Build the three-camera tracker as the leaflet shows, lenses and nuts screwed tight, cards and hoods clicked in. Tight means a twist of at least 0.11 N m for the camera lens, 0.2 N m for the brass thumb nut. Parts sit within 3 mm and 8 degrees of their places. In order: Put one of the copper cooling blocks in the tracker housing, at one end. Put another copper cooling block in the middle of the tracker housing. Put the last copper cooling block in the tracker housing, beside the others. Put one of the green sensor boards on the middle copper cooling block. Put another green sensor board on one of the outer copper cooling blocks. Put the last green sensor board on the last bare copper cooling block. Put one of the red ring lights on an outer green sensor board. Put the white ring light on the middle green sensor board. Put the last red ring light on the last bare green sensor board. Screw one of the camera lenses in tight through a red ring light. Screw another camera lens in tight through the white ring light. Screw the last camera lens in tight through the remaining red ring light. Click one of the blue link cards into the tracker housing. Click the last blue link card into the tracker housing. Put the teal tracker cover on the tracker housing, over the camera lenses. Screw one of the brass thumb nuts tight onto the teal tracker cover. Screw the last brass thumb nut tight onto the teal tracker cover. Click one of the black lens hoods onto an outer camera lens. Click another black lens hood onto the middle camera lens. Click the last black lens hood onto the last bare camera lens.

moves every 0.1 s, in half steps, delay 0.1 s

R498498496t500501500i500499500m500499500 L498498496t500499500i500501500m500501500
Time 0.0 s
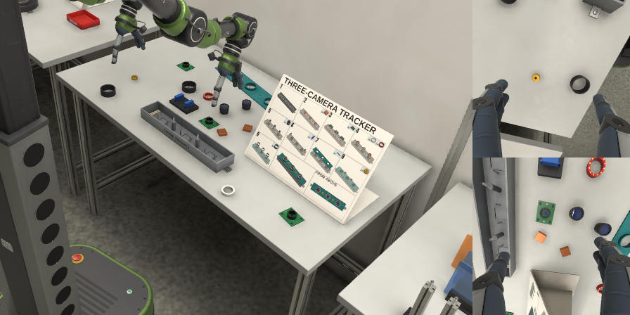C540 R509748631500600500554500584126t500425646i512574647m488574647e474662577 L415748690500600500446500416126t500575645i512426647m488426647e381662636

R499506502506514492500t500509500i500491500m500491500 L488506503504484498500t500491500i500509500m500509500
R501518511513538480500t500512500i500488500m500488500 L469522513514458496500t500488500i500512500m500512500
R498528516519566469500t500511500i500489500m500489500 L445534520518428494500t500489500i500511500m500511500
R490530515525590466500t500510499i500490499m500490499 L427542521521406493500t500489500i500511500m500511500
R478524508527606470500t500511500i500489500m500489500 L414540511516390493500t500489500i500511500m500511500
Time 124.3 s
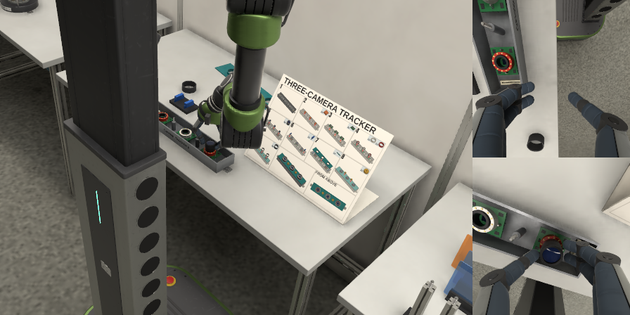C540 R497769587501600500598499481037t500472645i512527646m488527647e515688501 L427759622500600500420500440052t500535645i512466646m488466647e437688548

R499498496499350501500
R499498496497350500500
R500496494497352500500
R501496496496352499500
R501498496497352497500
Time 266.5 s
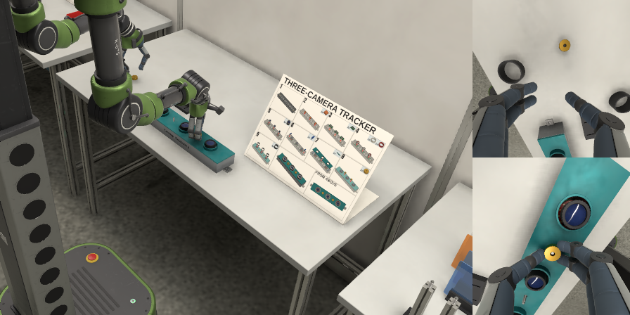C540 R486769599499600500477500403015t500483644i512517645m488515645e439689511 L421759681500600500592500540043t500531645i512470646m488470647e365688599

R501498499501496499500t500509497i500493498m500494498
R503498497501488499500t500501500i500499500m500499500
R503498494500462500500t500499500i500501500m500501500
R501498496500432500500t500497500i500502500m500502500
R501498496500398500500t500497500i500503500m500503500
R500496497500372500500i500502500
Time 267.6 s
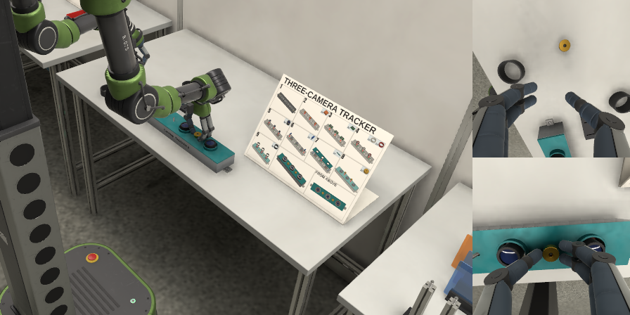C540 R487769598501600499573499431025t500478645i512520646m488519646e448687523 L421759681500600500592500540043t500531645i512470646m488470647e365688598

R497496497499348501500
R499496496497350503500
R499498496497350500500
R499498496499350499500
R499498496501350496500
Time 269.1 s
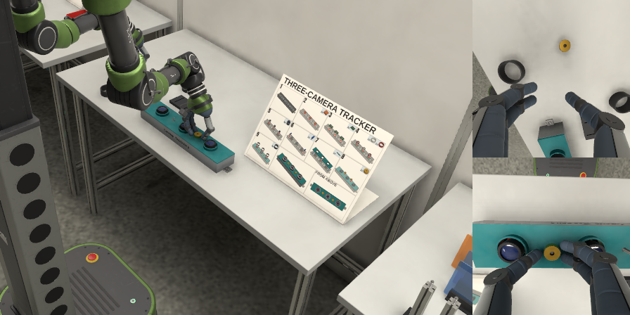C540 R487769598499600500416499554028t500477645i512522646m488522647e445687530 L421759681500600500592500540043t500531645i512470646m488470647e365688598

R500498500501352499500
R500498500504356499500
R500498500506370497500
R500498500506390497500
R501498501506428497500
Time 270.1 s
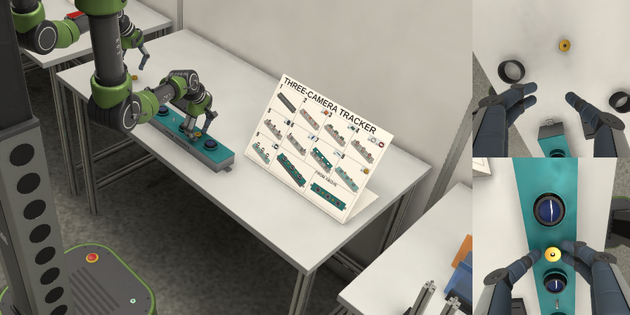C540 R487769599500600500430500429030t500476645i512523647m488523647e438689511 L421759681500600500592500540043t500531645i512470646m488470647e365688599

R499498499500502500500t500505500i500494500m500494500
R499498499500506500500
R499498499500510500500t500505500i500494500
R499500499501520501500t500505500i500494500m500494500
R500500497500542500500t500501500i500499500m500499500
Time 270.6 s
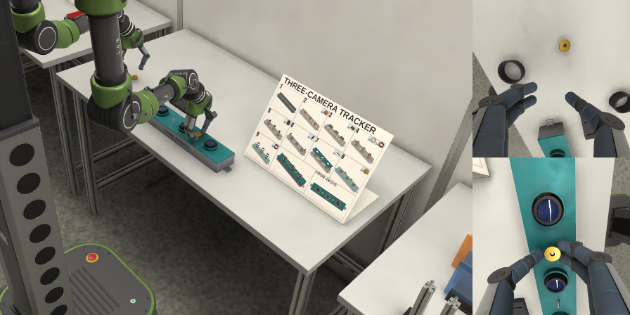C540 R487768599500600500427500431020t500481646i512518647m488518647e438689511 L421759681500600500592500540043t500531645i512470646m488470647e365688599

R500500497500570500500t500507498i500494498m500494498
R500500497500602500500t500513494i500490495m500490495
R500500497500626500500t500518491i500486494m500486494
R500498497499642499500i500488495
R500498497500648497500i500488496
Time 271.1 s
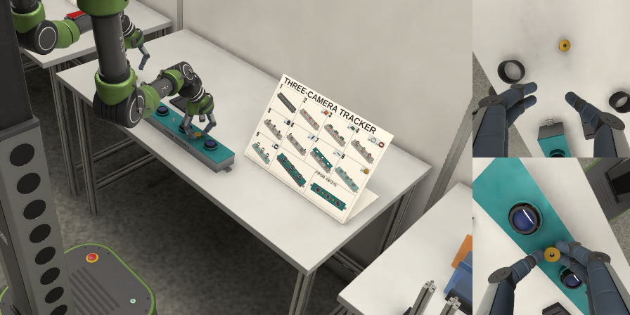C540 R487769598498600500401498486016t500483644i512515646m488516646e440689517 L421759681500600500592500540043t500531645i512470646m488470647e365688599

R499496499497650497500t500517493
R499496499499650499500m500487495
R499496499497650500500
R499496499497650500500
R499496499497650500500
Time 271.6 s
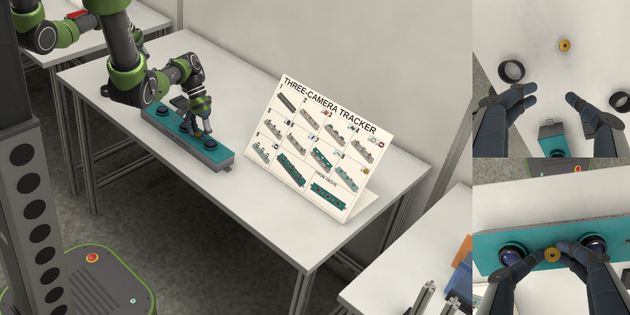C540 R487769598500600501439499580016t500483644i512515646m488516646e446686533 L421759681500600500592500540043t500531645i512470646m488470647e365688598

R499496499499650501500
R499496499501650501500
R499496499503650503500
R500496500501650504500
R500496500499650504500
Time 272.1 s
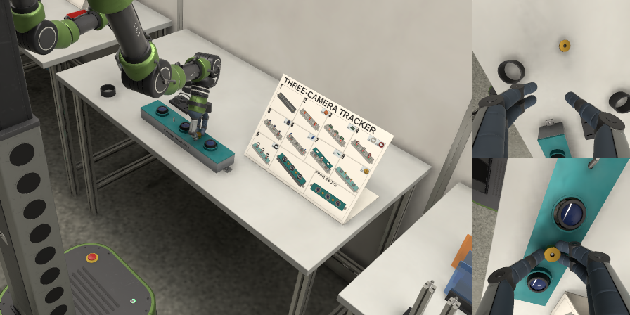C540 R486769598502600502540498592016t500483644i512515646m488516646e454682542 L421759681500600500592500540043t500531645i512470646m488470647e365688598

R500496500497652506500
R500498500499652504500
R500498500501652504500
R500498500503652503500
R501496499504652501500
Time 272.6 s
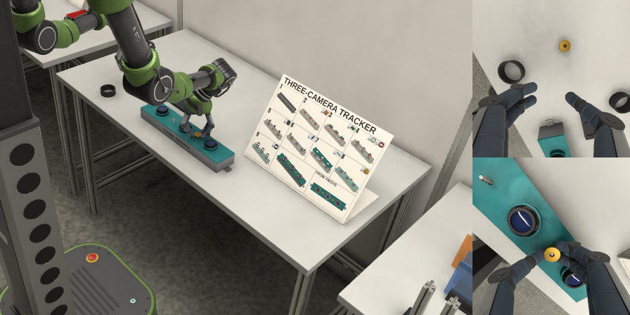C540 R486769598501600499600499509016t500483644i512515646m488516646e456683536 L421759681500600500592500540043t500531645i512470646m488470647e365688598

R501496499504652501500
R501498499504652501500
R501498499504652501500
R501498499503650500500
R501496499504648499500
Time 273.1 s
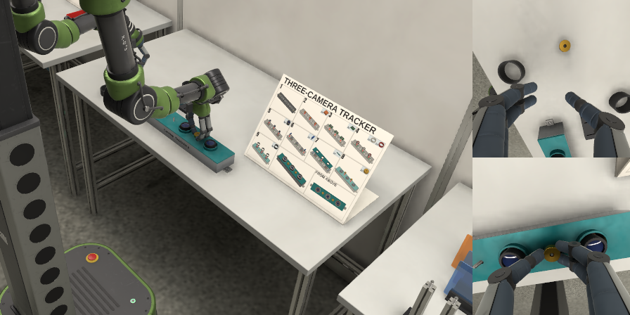C540 R486769599500600498555498417016t500483644i512515646m488515646e446688521 L421759681500600500592500540043t500531645i512470646m488470647e365688598

R501496499504632499500
R501496499506608497500
R500496500506570497500
hold
R499496499504514499500t500515495i500489496m500489497
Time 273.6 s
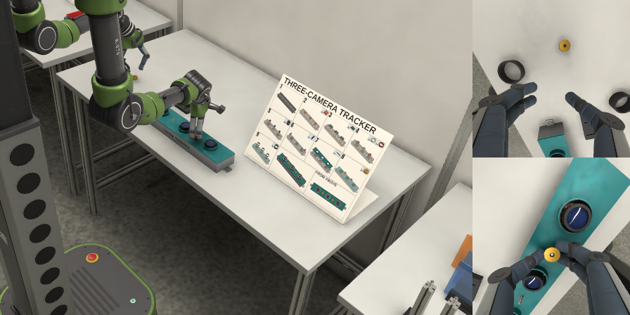C540 R487769599499600499483498401016t500483644i512515646m488516646e439689512 L421759681500600500592500540043t500531645i512470646m488470647e365688598

Rt500512496i500491497m500492497
Rm500491497
hold
R500498500500498500500t500506498i500496498m500495498
R500498500500494500500t500501500i500499500m500499500
R499498499500476500500t500498500i500501500m500501500
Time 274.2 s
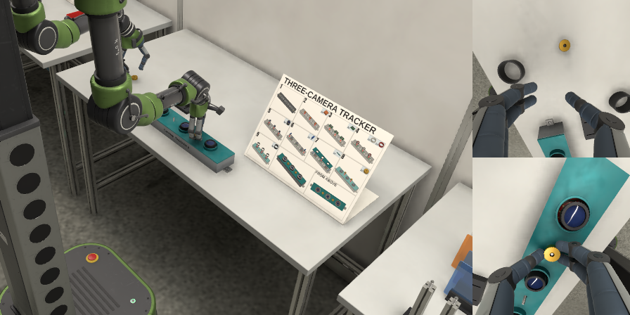C540 R487769599500600500478500403016t500482645i512516646m488516646e438689511 L421759681500600500592500540043t500531645i512470646m488470647e365688598

R499498499500448500500t500497500i500502500m500502500
R499498499500414500500t500496500i500503500m500504500
R499498499500384500500t500497500i500504500m500504500
R499498499501364501500
R499498501501354501500i500503500m500503500
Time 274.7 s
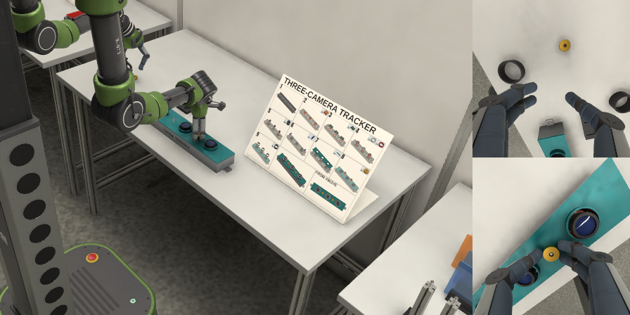C540 R486769598500600499519499402025t500478645i512519647m488520647e441689514 L421759681500600500592500540043t500531645i512470646m488470647e365688599

R499498501503350503500m500502500
R499496499501350501500t500499500i500502500
R497496497500348503500
R497496497499348501500
R497498497497348503500
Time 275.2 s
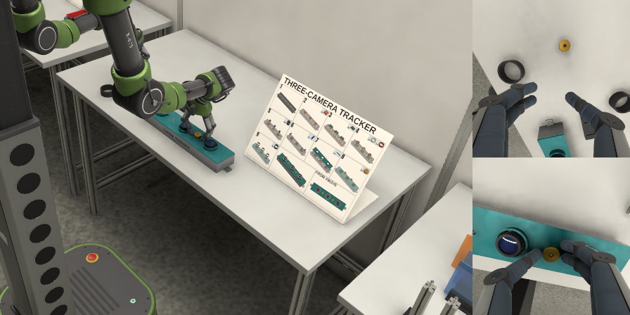C540 R487769599502600501591499458029t500477645i512522647m488523647e452686528 L421759681500600500592500540043t500531645i512470646m488470647e365688599

R499498496496350501500
R499498496497350500500
R499496493500350497500
R500496494500350497500
R499498496496350499500
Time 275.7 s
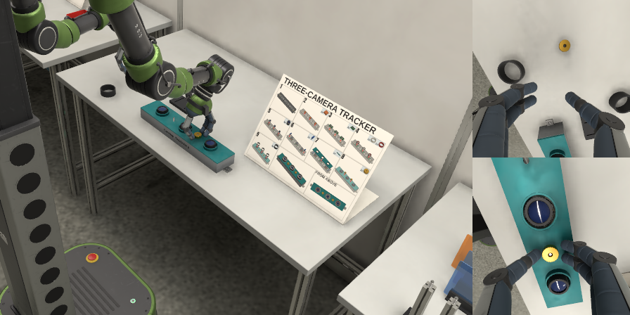C540 R487769598501600502573498568030t500476645i512523647m488523647e456682540 L421759681500600500592500540043t500531645i512470646m488470647e365688598

R500498497493348499500
R500498497494348497500
R500498497496348499500
R500498497499350499500
R500498497499350499500
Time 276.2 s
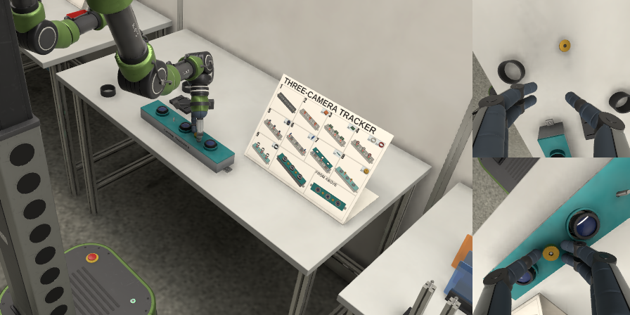C540 R487769598499600501485499599030t500476645i512523647m488523647e450683540 L421759681500600500592500540043t500531645i512470646m488470647e365688598

R501498496500348497500
R500498497500348497500
R500498497503348497500
R501498499503350497500
R501498499503352497500
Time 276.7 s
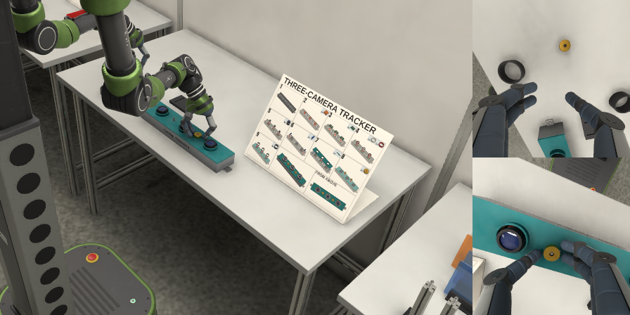C540 R487769598498600499403499524030t500476645i512523647m488523647e443688525 L421759681500600500592500540043t500531645i512470646m488470647e365688598

R500498500504362499500
R500498500506380497500
R501496501506408497500
R501496501506446497500
hold
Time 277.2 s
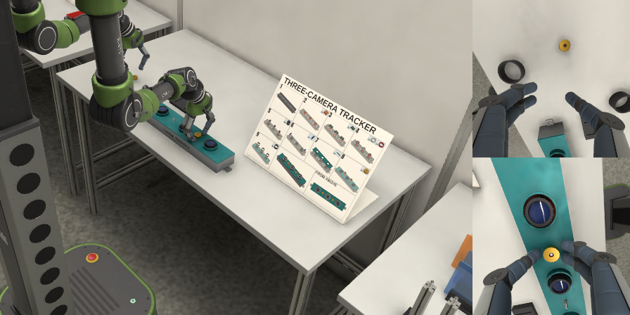C540 R487769598499600499423499437030t500476645i512523647m488523647e439689512 L421759681500600500592500540043t500531645i512470646m488470647e365688599

R500498500503492500500
hold
hold
hold
R499500499500502500500t500503500i500496500m500496500
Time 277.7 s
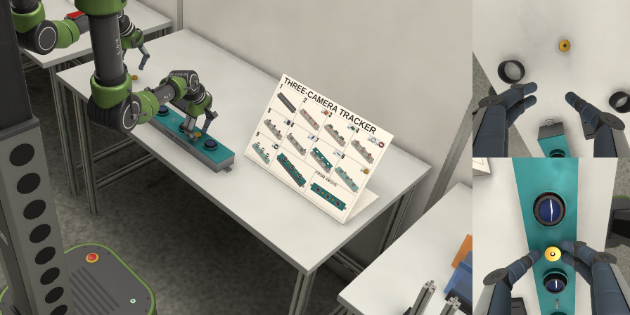C540 R487769599500600500430500429030t500476645i512523647m488523647e438689511 L421759681500600500592500540043t500531645i512470646m488470647e365688599

R499500499500504500500t500505500i500494500m500495500
R499498499500510500500m500495500
R499498499500520500500t500505500i500494500m500495500
R500498497500544500500t500505500i500494500m500495500
R500500497500570500500t500501500i500499500m500499500
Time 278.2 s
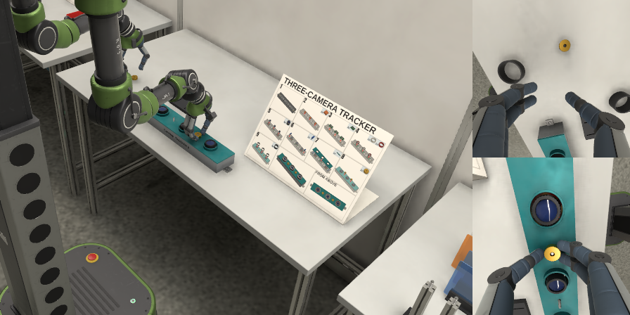C540 R487769599500600500426500432020t500481645i512518647m488518647e438689511 L421759681500600500592500540043t500531645i512470646m488470647e365688599

R500500497500602500500t500507497i500495497m500494497
R500500497500626500500t500513494i500490495m500489495
R501500499499642499500t500519492i500487495m500486495
R501498499499648499500t500516493i500489496m500489496
R500498497499650499500t500517493i500488496m500488496
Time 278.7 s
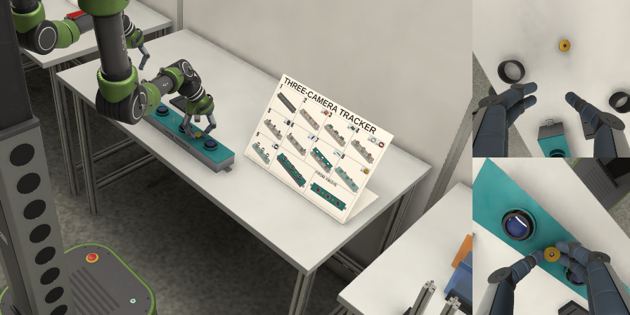C540 R487769598499600500400499507016t500483645i512515646m488516646e441688520 L421759681500600500592500540043t500531645i512470646m488470647e365688599

R500498497499650499500
R499498499499650499500
R499498499497650500500i500487495
R499496499497650500500
R499496499499650501500
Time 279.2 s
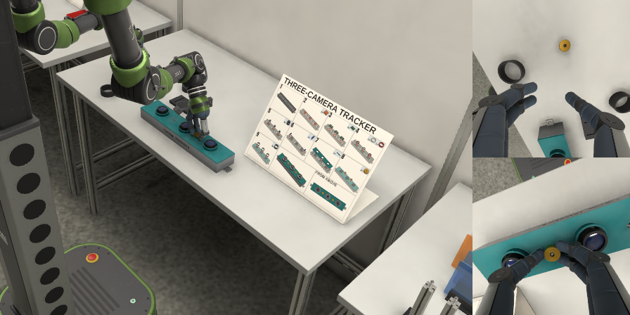C540 R487769598500600501458499591016t500483644i512515646m488516646e448685536 L421759681500600500592500540043t500531645i512470646m488470647e365688598

R499498499500650503500
R499498499503650503500
R499498499500650503500
R500496500499650504500
R500498500499650504500
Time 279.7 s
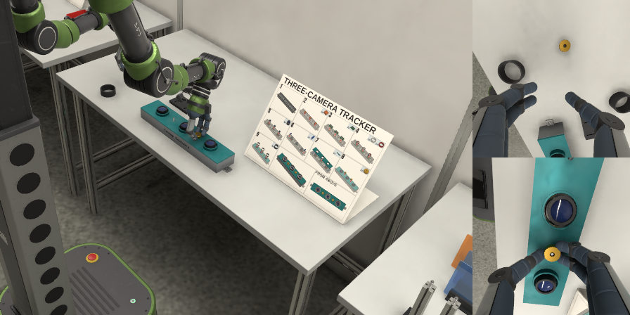C540 R486769598502600501559498581016t500483644i512515646m488516646e455682542 L421759681500600500592500540043t500531645i512470646m488470647e365688598

R500498500501650504500
R500498500503652503500
R500498500504652501500
R501498501504652501500
R501498501504652501500
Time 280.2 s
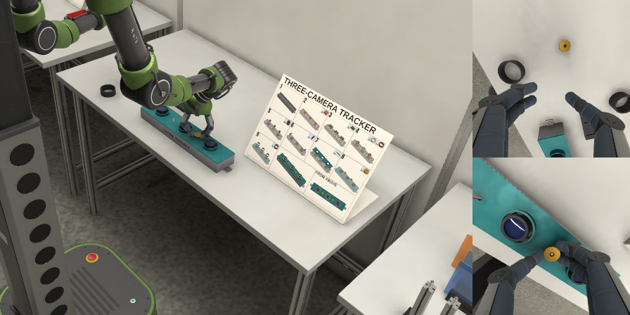C540 R486769598501600499600499499016t500483645i512515646m488515646e455685533 L421759681500600500592500540043t500531645i512470646m488470647e365688598

R501498501504652501500
R503498500504652501500
R501498499503652500500
R501498499504650499500
R501496499506632497500
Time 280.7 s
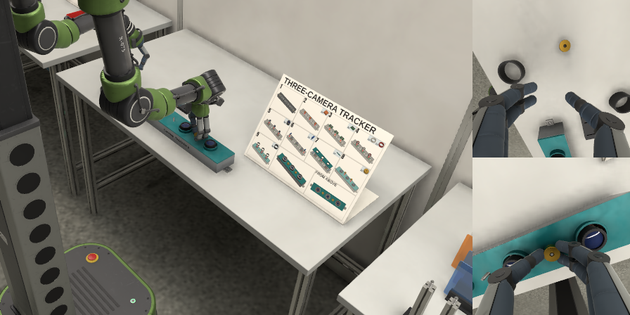C540 R486769599500600497547498412016t500482645i512515646m488515646e444688518 L421759681500600500592500540043t500531645i512470646m488470647e365688599

R501496499506608497500
R501496499506570497500
R501498499504538499500
hold
hold
